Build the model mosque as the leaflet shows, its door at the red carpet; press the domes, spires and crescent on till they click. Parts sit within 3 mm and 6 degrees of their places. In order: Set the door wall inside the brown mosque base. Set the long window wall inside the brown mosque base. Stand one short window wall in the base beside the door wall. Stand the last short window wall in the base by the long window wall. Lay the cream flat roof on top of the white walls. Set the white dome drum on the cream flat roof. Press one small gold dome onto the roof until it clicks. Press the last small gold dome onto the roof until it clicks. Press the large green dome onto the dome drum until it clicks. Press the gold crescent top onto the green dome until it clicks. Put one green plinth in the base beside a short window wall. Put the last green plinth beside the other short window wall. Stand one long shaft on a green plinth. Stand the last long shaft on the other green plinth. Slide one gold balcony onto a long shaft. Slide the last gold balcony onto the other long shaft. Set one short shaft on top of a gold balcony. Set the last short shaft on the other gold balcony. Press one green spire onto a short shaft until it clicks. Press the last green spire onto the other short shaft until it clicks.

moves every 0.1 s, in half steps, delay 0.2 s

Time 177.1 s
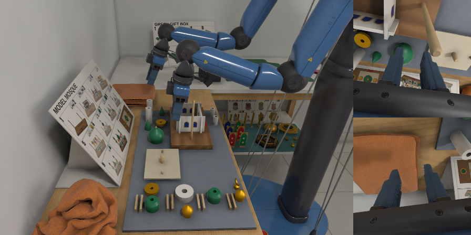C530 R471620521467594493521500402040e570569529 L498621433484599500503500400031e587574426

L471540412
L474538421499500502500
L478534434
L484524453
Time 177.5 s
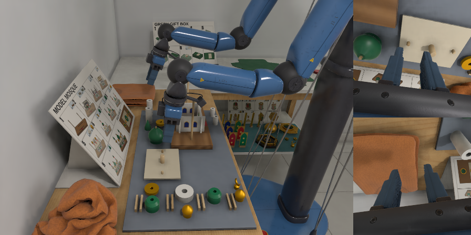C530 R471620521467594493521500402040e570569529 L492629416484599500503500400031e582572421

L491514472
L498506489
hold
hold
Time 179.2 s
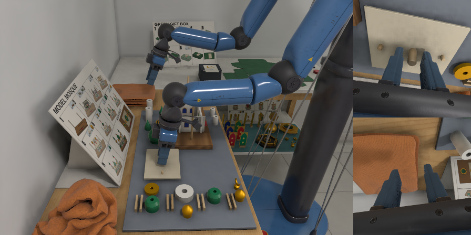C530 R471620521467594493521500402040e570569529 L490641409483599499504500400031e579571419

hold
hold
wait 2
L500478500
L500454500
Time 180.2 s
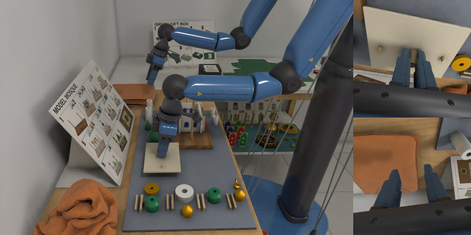C530 R471620521467594493521500402040e570569529 L490626409483598499504500400013e580572419

L478434539501500504500
L461462571501500509500
L455484590502500511500
L452494598504500514500
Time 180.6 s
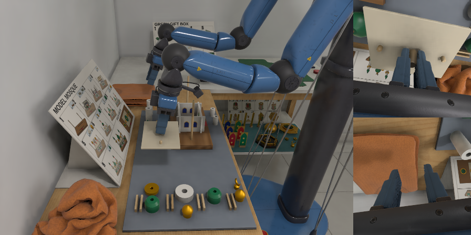C530 R471620521467594493521500402040e570569529 L485611418479598499504500400013e576570422

L457496602504500514500
L470496602502500511500
L496494600501500509500
L524496597
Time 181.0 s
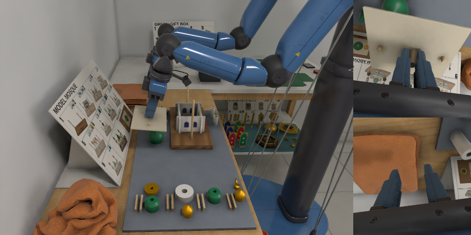C530 R470620521467594493521500402040e570569529 L476610440471596501504502400013e572568429

L557496582501500498500
L583496566501500492500
L598498548500500487500
L604500537498500487500
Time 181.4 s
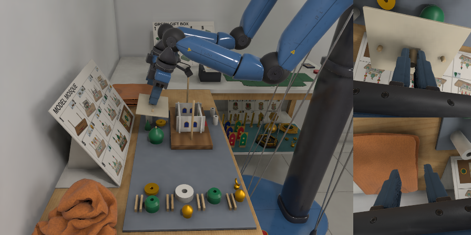C530 R470620521467594493521500402040e570569529 L487610458471596501504502400013e579571434

L601500532498500487500
L592504529498500487500
L567520520498500489500
L539534511
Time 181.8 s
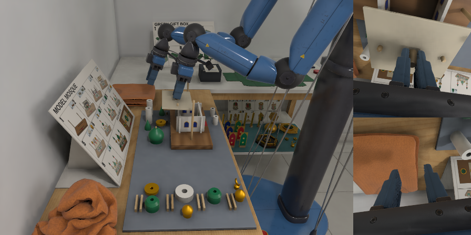C530 R471620521467594493521500402040e570569529 L509610466480598499504500400013e590574433

L518536504
L506528500501500498500
L501514498
hold
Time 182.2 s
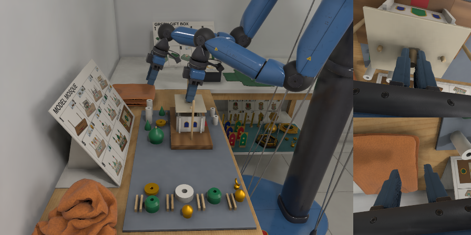C530 R471620521467594493521500402040e570569529 L514617467483599499504499400013e594575432

hold
hold
L500504500
L500510500500502500500
L503510499
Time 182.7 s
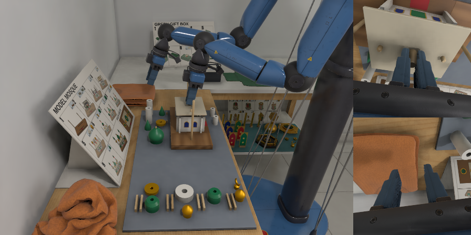C530 R471620521467594493521500402040e570569529 L514618467483599499504499400013e594575432

L503510499
L500510500
L500508500
L500504500
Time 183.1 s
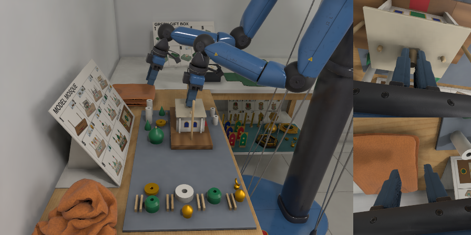C530 R471620521467594493521500402040e570569529 L514620467483599499503499400013e595575432

hold
hold
L502500501500500500514
L502500501500500500513
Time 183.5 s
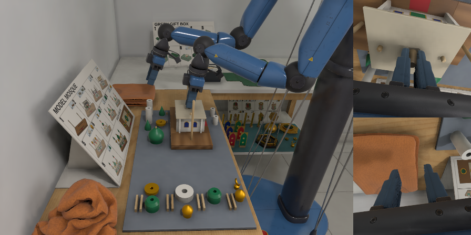C530 R471620521467594493521500402040e570569529 L514621467483599499503500400013e595576432

hold
hold
L500500500
hold
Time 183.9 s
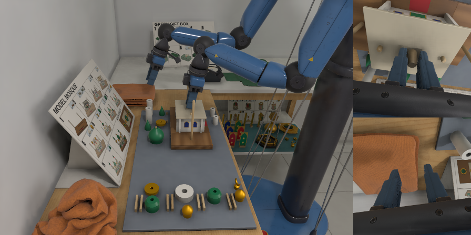C530 R471620521467594493521500402040e570569529 L514621467483599499503500400026e595576432

L501490498
L501470498
L500444500
L500420500
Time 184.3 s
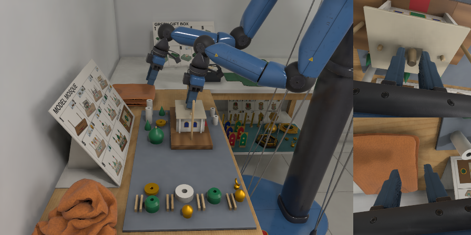C530 R471620521467594493521500402040e570569529 L514618467483599499503500400026e595576432

L487424483499500502540
L467452453500500506540
L453480427499500508540
L445500414501500511540
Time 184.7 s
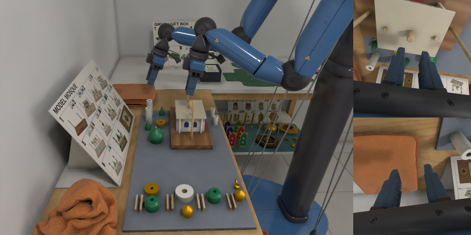C530 R471620521467594493521500402040e570569529 L510604460480598499503500400026e591575432

L442510409500500513536
L443514407499500515500
L450516405498500512500
L461524402499500508500
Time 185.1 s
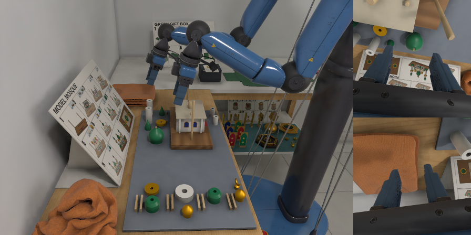C530 R471620521467594493521500402040e570569529 L497606440471596500503501400066e590575428

L474532401
L490538399
L502544399498500499500
L514548403499500497500
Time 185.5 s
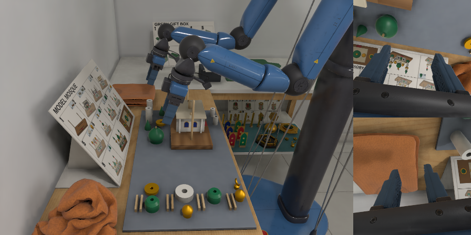C530 R471620521467594493521500402040e570569529 L493612421469595500503501400069e589575423

L521552408498500493500
L528552410499500491500
L532552412499500491500
L535556415499498491500
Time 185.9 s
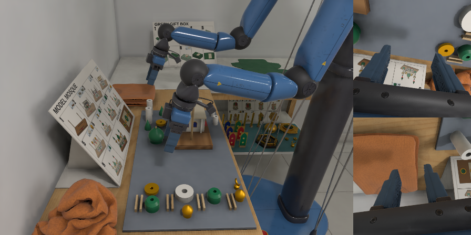C530 R471620521467594493521500402040e570569529 L498625397474597500503500400069e590575418

L533552420499498491500
L533546427499500489500
L526538441499500491500
L517524461497500495500
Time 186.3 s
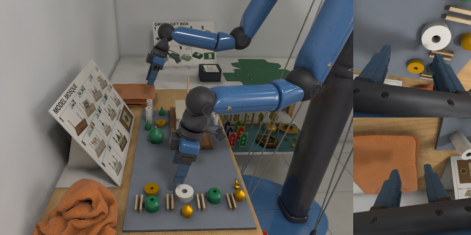C530 R471620521467594493521500402040e570569529 L505636380481598500503500400069e589574414

L509510480
hold
L502500501
hold
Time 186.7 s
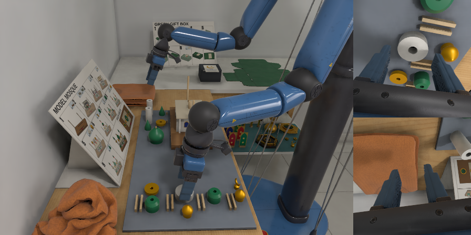C530 R471620521467594493521500402040e570569529 L507638376482598499503499400069e589574412

hold
L500514500
L502528501
L502528501
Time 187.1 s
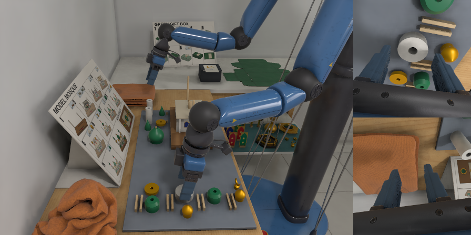C530 R471620521467594493521500402040e570569529 L507641377483598499503499400069e589574412

L502520501501500498460
L502510501500500500460
L500504500500500500460
L500502500500500500460
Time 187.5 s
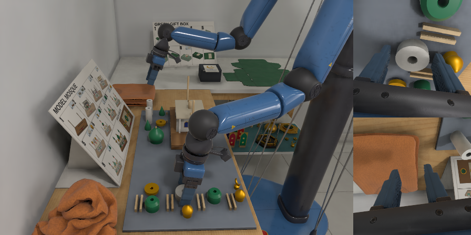C530 R471620521467594493521500402040e570569529 L507644377483599499503499400063e588574412

L500500500500500500460
L502500501500500500490
L502500501500500500490
L502500501500500500490
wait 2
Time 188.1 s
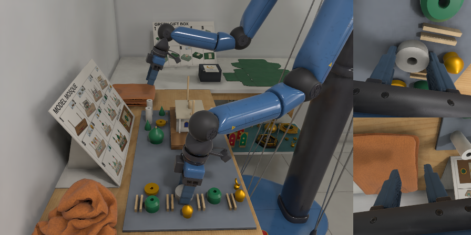C530 R471620521467594493521500402040e570569529 L507645377483598499503500400051e588574412

L500500500
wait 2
L500480500
L499456504
L490436524499500502500
L480424548500500506500
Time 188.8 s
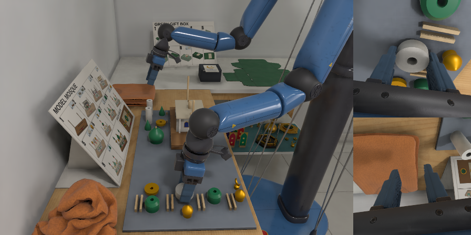C530 R471620521467594493521500402040e570569529 L507638378483598499503499400051e589574412

L473428569501500509500
L466438581501500509500
L463442585501500511500
L462444587501500511500
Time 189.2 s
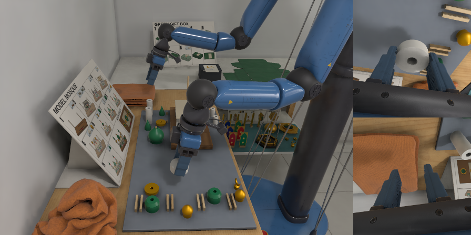C530 R471620521467594493521500402040e570569529 L500623393476597498503499400051e590575416

L464446587501500511500
L466446588501500511500
L478450590502500507500
L491456596503500505500
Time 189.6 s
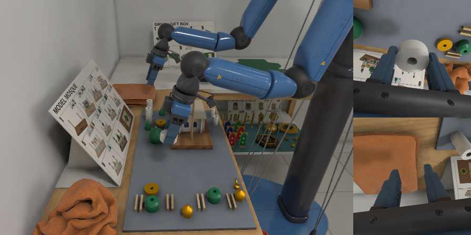C530 R471620521467594493521500402040e570569529 L493613410469595498504499400051e589575420

L508466600502500501500
L522474603501502496500
L536486599500502494500
L546494596501500490500
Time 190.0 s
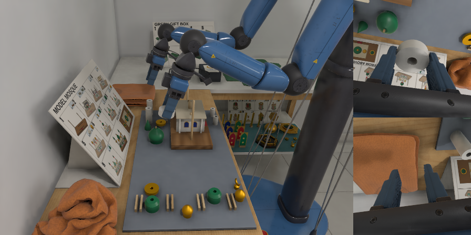C530 R471620521467594493521500402040e570569529 L495604435469595499503500400051e589574425

L555498594502500488500
L558500591500500487500
L559500589500500487500
L555504582502500488500
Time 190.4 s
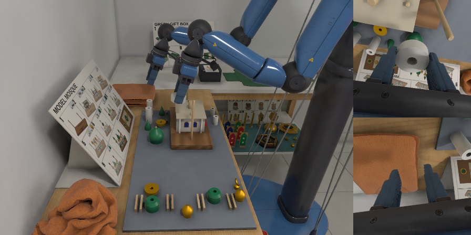C530 R471620521467594493521500402040e570569529 L506604453476597498504499400051e591575430

L539520560501502490500
L522536535
L509538516501500496500
L503530503
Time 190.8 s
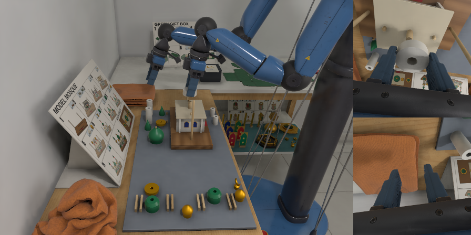C530 R471620521467594493521500402040e570569529 L514608467482598498503499400051e593575433

L501516498
hold
hold
hold
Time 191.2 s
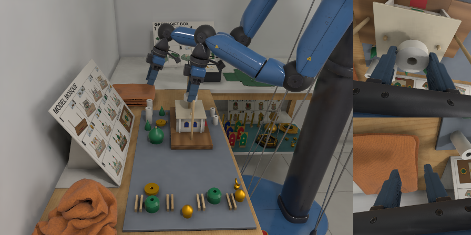C530 R471620521467594493521500402040e570569529 L515612467483599499503500400051e594575432

L499506502
L497512501
L498516499
L500518500
L502512501
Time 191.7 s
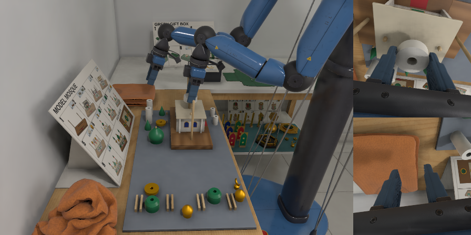C530 R471620521467594493521500402040e570569529 L514615467483599499503499400051e594575432

hold
hold
hold
L500512500
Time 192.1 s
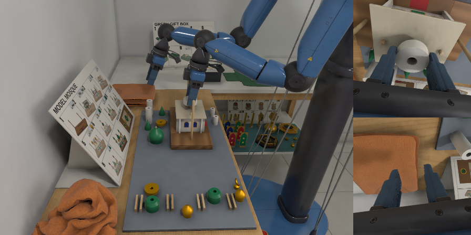C530 R471620521467594493521500402040e570569529 L514616467483599499503500400051e594575432

L500526500
L500526500
L500518500501500503514
L500510500
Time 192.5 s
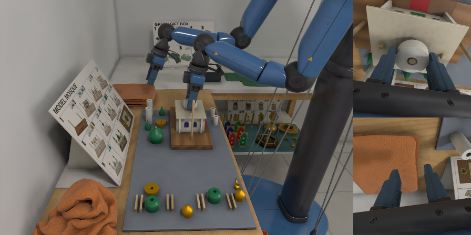C530 R471620521467594493521500402040e570569529 L514620467483599499503499400051e595575432

L500504500500500500500
hold
hold
hold
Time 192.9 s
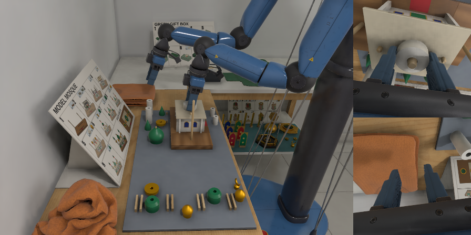C530 R471620521467594493521500402040e570569529 L514622467483599499503500400064e595576432

hold
hold
L502480501
L503458499
L499434497
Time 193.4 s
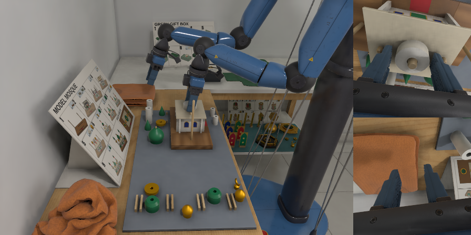C530 R471620521467594493521500402040e570569529 L514620467483599499503500400065e595576432

L495422490500500500482
L481436462499502497500
L466462432499504496500
L457480414499504496500
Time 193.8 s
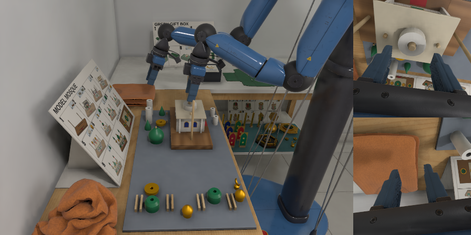C530 R471620521467594493521500402040e570569529 L513606464483599499502500400065e592575432

L455492407499504496500
L454496404499504496500
L455496407499504496500
L458498406499504496500
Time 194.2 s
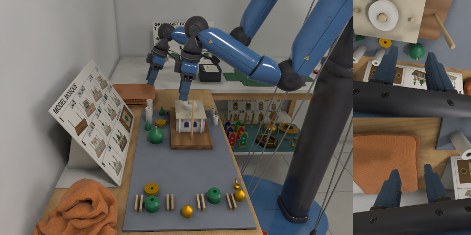C530 R471620521467594493521500402040e570569529 L504603446486599500500500400047e584573429

L464502401499504496500
L473506398497504497500
L484510397497504497500
L497518398499506496500
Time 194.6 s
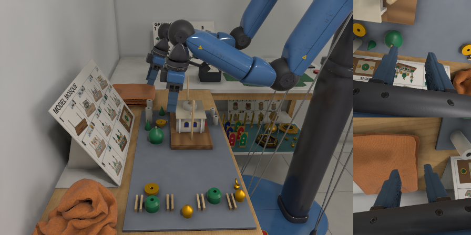C530 R471620521467594493521500402040e570569529 L495603425490600501496501400047e577571423

L507522399499506496500
L517526400497504495500
L522530402497504497500
L528532406499504497500
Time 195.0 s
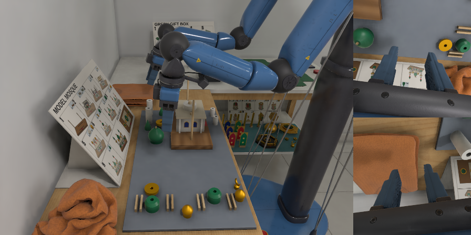C530 R471620521467594493521500402040e570569529 L495608402494600501492500400047e575570415

L533534410499504496500
L534534410497504495500
L535534408497504495500
L532536412
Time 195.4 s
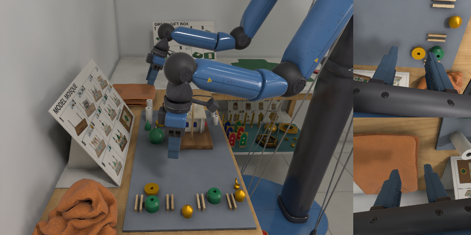C530 R471620521467594493521500402040e570569529 L503616379497600500488500401047e577569409

L529542421499504497500
L520556448
L509566473
L503554491498500499500
